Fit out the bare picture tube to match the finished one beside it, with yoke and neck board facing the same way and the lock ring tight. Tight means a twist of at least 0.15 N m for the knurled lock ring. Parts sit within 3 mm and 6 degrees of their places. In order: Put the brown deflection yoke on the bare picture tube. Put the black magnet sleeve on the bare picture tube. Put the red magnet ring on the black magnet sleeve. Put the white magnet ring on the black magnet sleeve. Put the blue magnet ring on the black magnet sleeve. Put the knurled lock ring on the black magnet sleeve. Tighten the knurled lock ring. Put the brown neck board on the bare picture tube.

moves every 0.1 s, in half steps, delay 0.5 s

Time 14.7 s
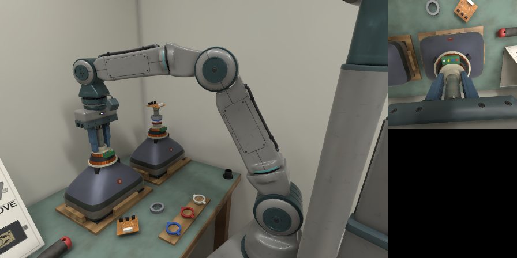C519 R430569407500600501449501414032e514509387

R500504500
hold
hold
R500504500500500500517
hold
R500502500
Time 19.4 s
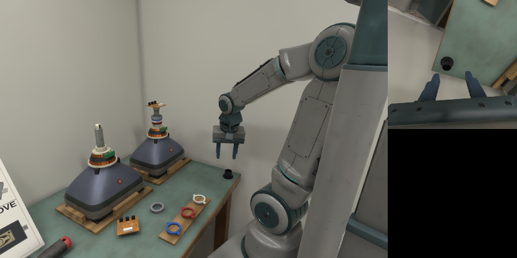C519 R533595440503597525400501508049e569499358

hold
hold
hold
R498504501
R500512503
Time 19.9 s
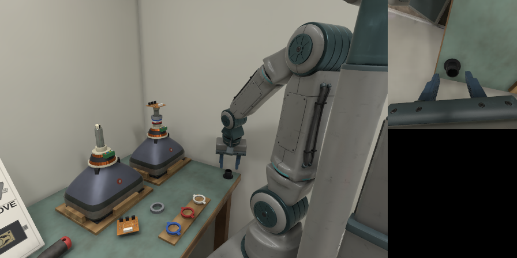C519 R536607444505596526401501513049e561497368

R499524506
R500530507
R500532507
R500526507
R501518504
R500512503
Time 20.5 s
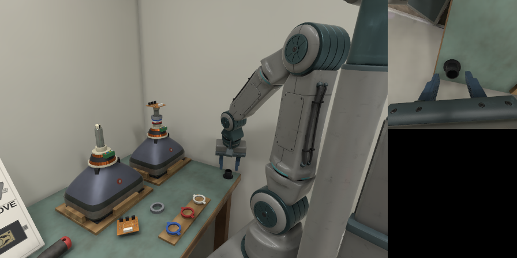C519 R536609445505596526401501513049e560497369

hold
hold
hold
R500500500500500500460
R500500500500500500460
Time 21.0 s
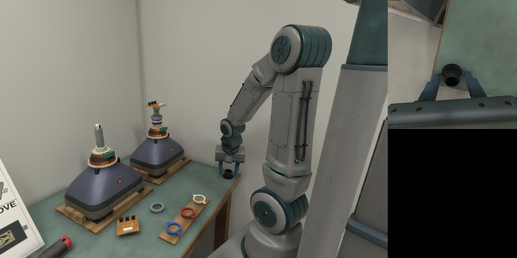C519 R536615446505596526401501513049e555497376

R500500500500500500465
hold
hold
hold
R500492500
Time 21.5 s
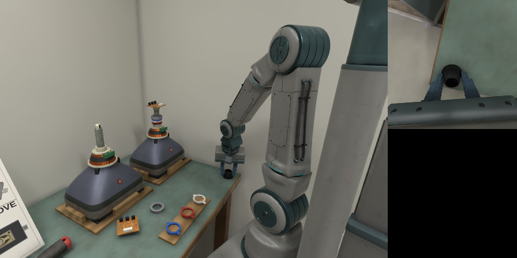C519 R536616446505596526401501513028e555497377

R500482500
R497466500
R496452498
R489434495
R483424493
R467416489500492500500
R451414483500484500500e541506464
R434420476500476500500
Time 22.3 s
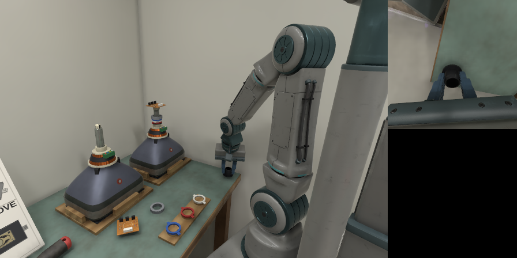C519 R536612446505596526401501513028e557497374

R423432474498474501500
R413440471498472501500
R409444472500472500500
R408446470500472500500
R409448472498474501500
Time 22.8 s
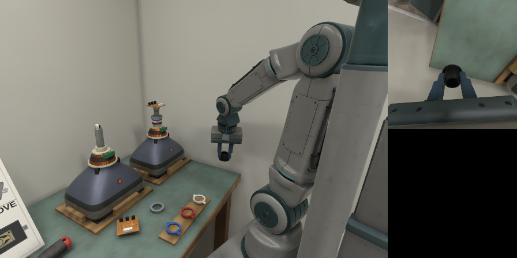C519 R530593444503596527400501508028e566498362

R409446472498474501500
R410444473500472500500
R410444473500472500500
R411446472500472500500
R410446471501472502500
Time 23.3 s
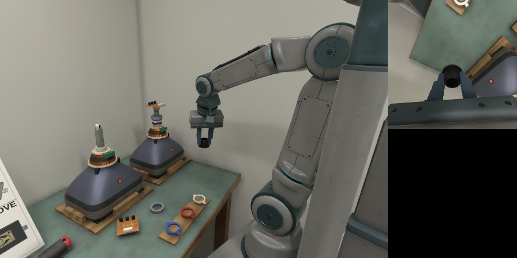C519 R508577436497596527401502484028e568498362

R410446471500474503500
R410444471498474501500
R410446473500472500500
R409446472500472500500
R409448469500472500500
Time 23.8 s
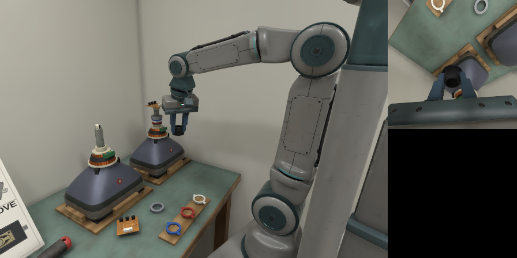C519 R485562429491596525408502460028e561497367

R408456465500474500500
R408466460501474502500
R410476456501472502500
R414486455498472501500
R427496459498474501500
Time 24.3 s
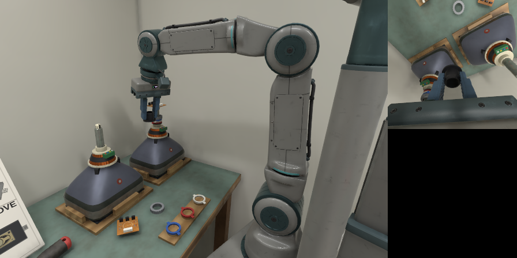C519 R463548422485596522421501439028e549498374

R443504465500474500500
R463504475501482502500
R476504483500490503500
R489502491498496501500
hold
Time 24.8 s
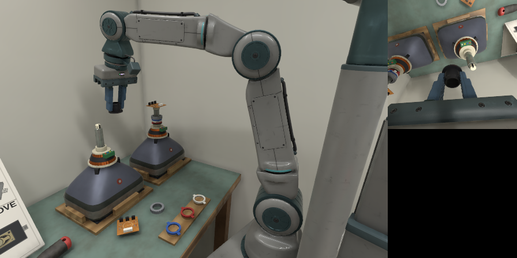C519 R440539413480596517438501422028e532501380

hold
hold
hold
R500506503
R500516503
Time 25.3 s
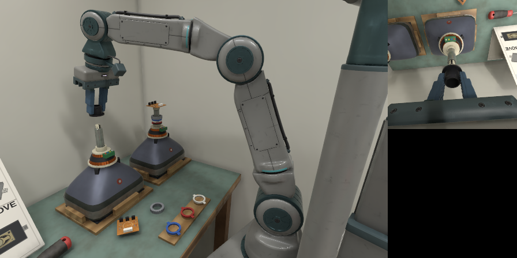C519 R430540407477596514449501414028e525503381

R500524503
R501528502
R500528500
R500528500
R500524500
R500518500
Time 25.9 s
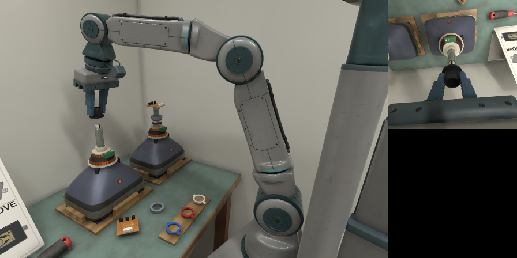C519 R430543407478596514449501414028e525503381

R500514500
R500512500
R500512500
R500510500
R500508500
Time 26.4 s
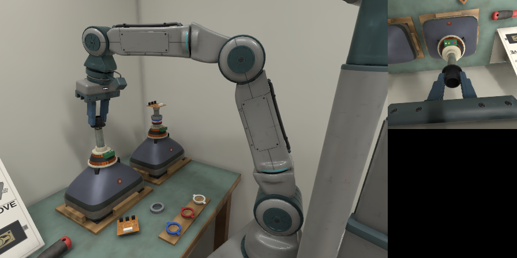C519 R430549407477596514449501414028e526503381

hold
hold
hold
R500506500
R500516500
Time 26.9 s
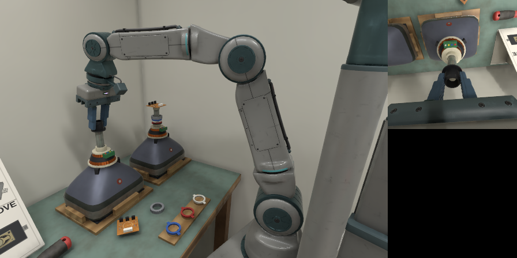C519 R430552407477596514449501414028e526503381

R500524500
R500528500
R500530500
R501530502
R501528502
R502524499
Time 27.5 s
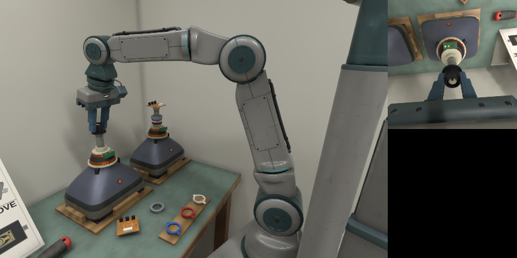C519 R430555407478596514449501414028e526503381

R500518500
R500512500
R500510500
R502510499
R502508499
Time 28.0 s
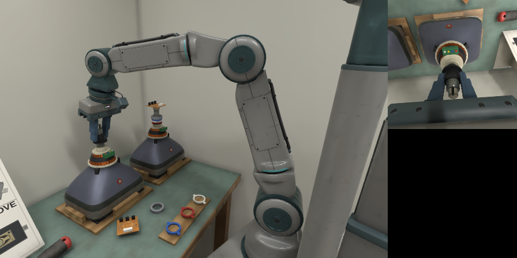C519 R430562407477596514449501414028e526503381

R500508500
R501508502
hold
hold
R501504502
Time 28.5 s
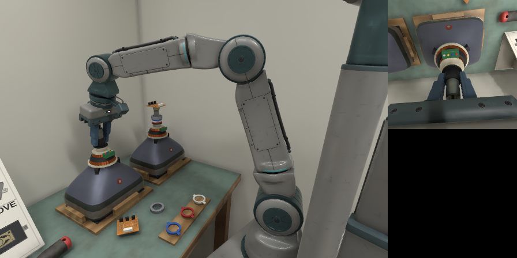C519 R430565407477596514449501414028e526503381

R501500502
R501498502
R501496502
hold
hold
R500496500500500500530
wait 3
R500496500
R500490500
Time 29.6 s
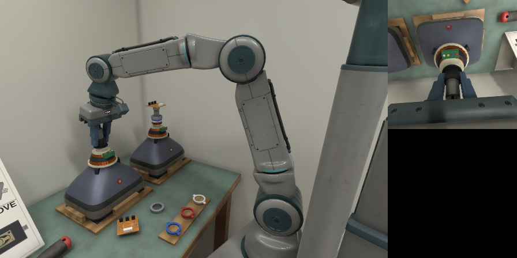C519 R430565407477596514449501414028e526503381

R506482498
R513474494
R527470486
R541476475
R546484472
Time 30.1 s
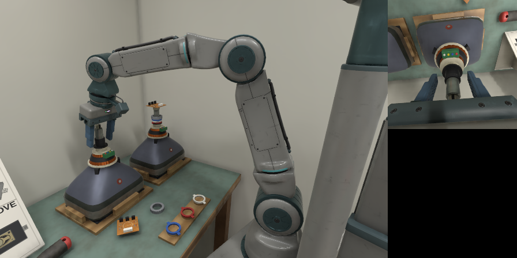C519 R430565407477596514449501414058e526503381

R538490478
R521494488
R509498496
hold
hold
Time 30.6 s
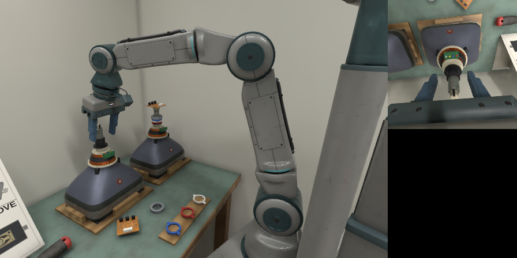C519 R435559404477596514449501414058e532501378

hold
R510504497499498496500
R525512494498496494500
R546522489497494492500
R564530486495494493500
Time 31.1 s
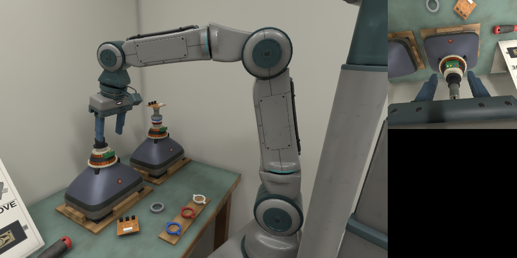C519 R440558401477596514449501414058e537499376

R580538482494496492500
R589542481496496491500
R593544478496496491500
R593544478497496492500
R593544478497494492500
R593546478496494491500
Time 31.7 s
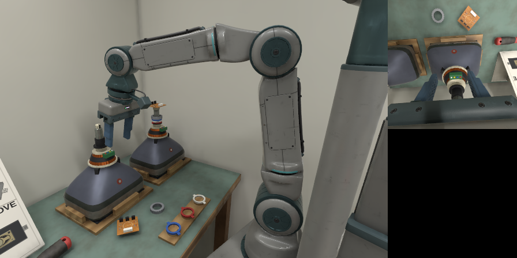C519 R449562399481598511453501412058e543498374

R591548479496496491500
R588552479496496491500
R580562482496496491500
R568574486496496491500
R551584488496494491500
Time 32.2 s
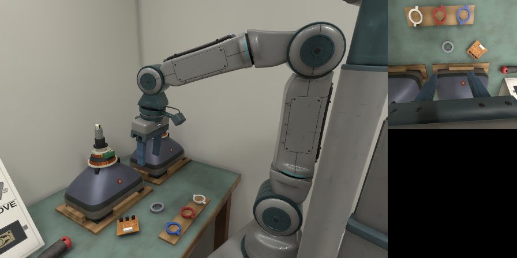C519 R472573394488599508456502410058e559497367

R536584492497494492500
R519576496497496495500
R509562499497498495500
R503542500
R500526500
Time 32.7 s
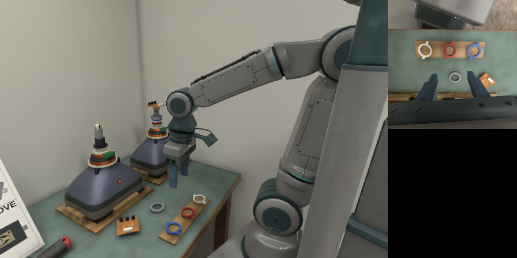C519 R493588389495600504460501408058e571499362

R500512500
hold
hold
hold
R500506500500500500497
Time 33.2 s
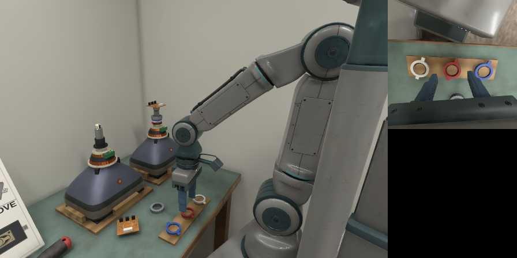C519 R498606388500600501463501407058e563498365

R500516500
R501526502
R501528502500500500497
R503522500
R502514499
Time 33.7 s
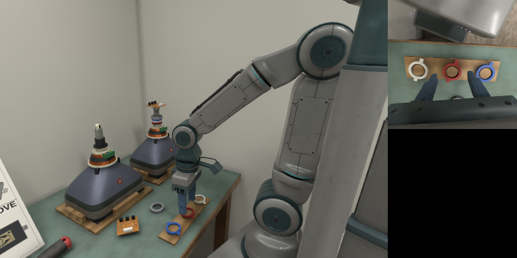C519 R498607388500600501463501407058e562498366

R500508500
hold
R500500500
hold
R500500500500500500493
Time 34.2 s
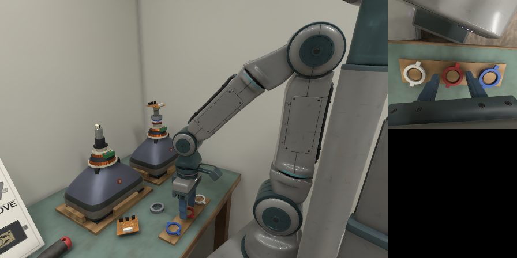C519 R499613388500600501463501407052e558497368

R500500500
R500500500500500500493
hold
R500500500500500500493
hold
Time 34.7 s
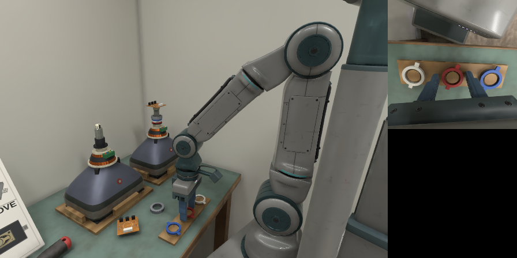C519 R499614388500600501463501407052e557497368

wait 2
R500492500
R500482500
R500466500
R498454501
R497438502500506500500
R492424503500512500500
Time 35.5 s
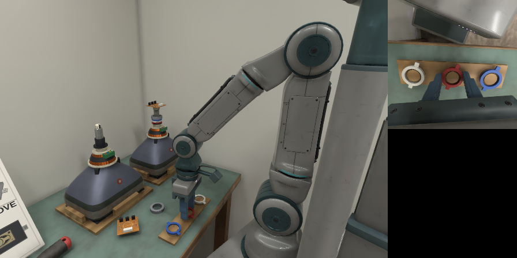C519 R498614388500600501463501407041e557497368

R481412504500522500500
R467408509500528500500
R452410515500532500500
R440418516500534500500
R430426518500534500500
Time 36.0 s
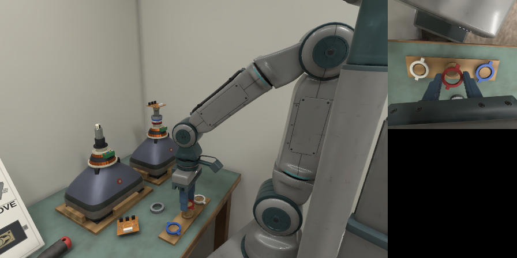C519 R498604388500600501462501408041e564498365

R422432521500534500500
R419434524500534500500
R419434524500534500500
R420432522500534500500
R420434522500534500500
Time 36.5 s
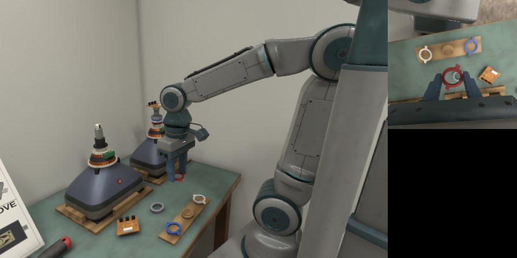C519 R489581390500600501440501420041e566498363

R420436522500534500500
R419438524500534500500
R416442523500534500500
R411452524500534500500
R412468521501534502500
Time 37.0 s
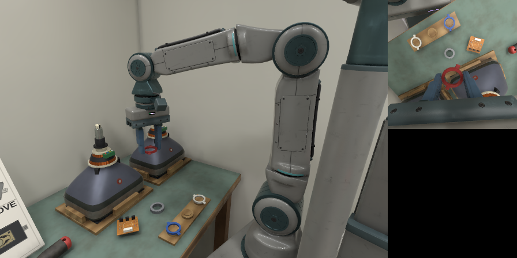C519 R468563395500600501419501441041e550497371

R417482522501534502500
R431494517501534502500
R444502515500532500500
R463504509500528500500
R476506507500522500500
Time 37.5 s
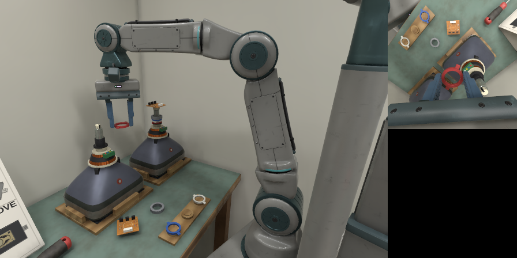C519 R446548401501600501405502469041e530502381

R488510504501512502500
R496518501
R500524500
R502528499
R501532502
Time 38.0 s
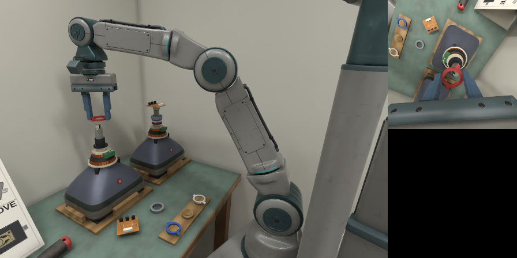C519 R430545405502600501400502497041e512510387

R501532502
R502530499
R502524499
R500518500
R500514500
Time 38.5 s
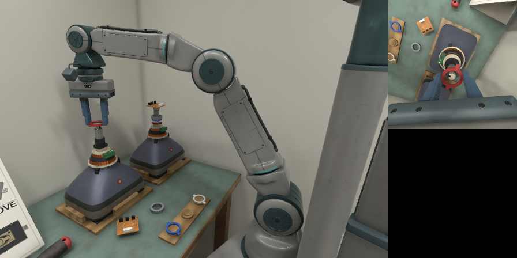C519 R428550405501600501400501503041e512510386

hold
hold
hold
hold
R501502502
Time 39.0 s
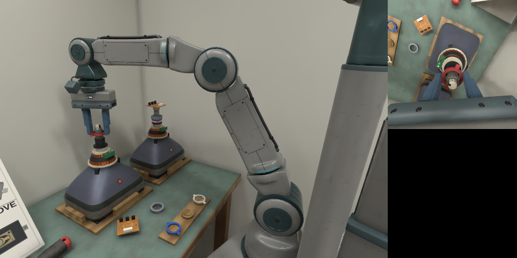C519 R428557405501600501400501503041e513509386

R501506502
R501508502
R501506502
R501506502
R500506500
R500508500
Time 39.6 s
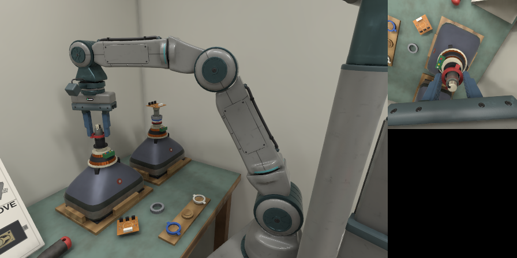C519 R428559405501600501400501503041e513509386

R500506500
R500504500
hold
hold
hold
